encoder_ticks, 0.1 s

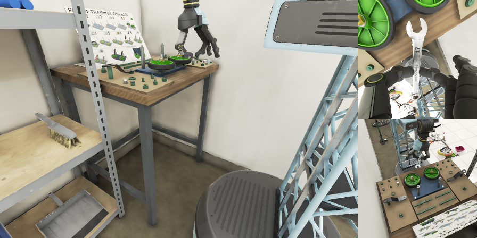R joints 5 26 -8 137 -12 21 126, 455 -123 893, -10 -12 -99, -59 -79 15, 9, tips 0 -19 158, 30 95 176, 0 13 161, -30 95 176. Torso joints 525. Base. Camera 149 586 1012, 40 -78 -49, -88 -48 3
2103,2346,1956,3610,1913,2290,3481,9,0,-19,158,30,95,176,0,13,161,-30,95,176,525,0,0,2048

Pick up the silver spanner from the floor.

2099,2342,1958,3619,1869,2276,3426,0,0,-11,154,30,95,176,0,1,153,-30,95,176,525,0,0,2048
